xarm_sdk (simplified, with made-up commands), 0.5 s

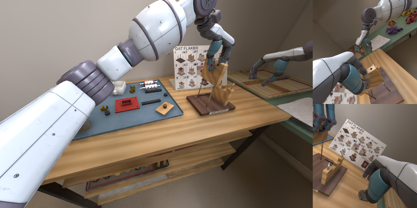R 705 -590 166, 10 4 -99, 99 10 10, 47, tips 21 25 153, 30 91 154, 6 92 154. L 717 -330 235, 1 -6 -100, -15 99 -6, 12, tips 21 -41 153, 29 -73 155, 4 -73 154. Camera 263 -9 402, 78 -8 -62, -11 -99 0
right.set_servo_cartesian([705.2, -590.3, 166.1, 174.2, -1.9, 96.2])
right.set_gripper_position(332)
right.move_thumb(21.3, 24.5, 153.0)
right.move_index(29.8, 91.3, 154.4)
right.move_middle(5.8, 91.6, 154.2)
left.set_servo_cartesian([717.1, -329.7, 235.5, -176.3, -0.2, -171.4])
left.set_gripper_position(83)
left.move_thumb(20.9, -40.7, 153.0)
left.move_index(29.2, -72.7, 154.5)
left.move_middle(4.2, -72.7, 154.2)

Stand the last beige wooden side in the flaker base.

right.set_servo_cartesian([705.2, -590.2, 166.1, 174.2, -1.9, 96.2])
right.set_gripper_position(331)
right.move_thumb(21.4, 23.8, 153.0)
right.move_middle(5.8, 90.9, 154.2)
left.set_servo_cartesian([717.1, -328.5, 234.9, -175.9, -0.9, -173.3])
left.set_gripper_position(2)
left.move_thumb(26.5, -73.6, 140.0)
left.move_index(29.0, -50.5, 145.5)
left.move_middle(5.4, -62.4, 149.6)
